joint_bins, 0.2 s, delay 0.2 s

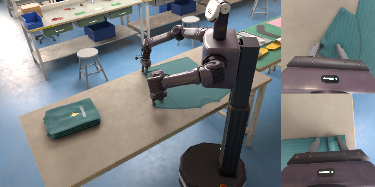R joints 80 40 -120 36 -50 28 -116, 610 -467 16, 15 10 -98, 57 -82 0, 58. L joints 80 13 -111 93 -53 -17 -68, 430 -53 16, 15 -21 -97, -82 -57 0, 55. Torso joints 761. Base. Camera 162 1372 1147, 21 -79 -58, -98 -21 -8

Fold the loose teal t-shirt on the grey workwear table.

129 131 130 133 128 125 129 111 128 128 128 129 128 127 127 105 128 128 128 128
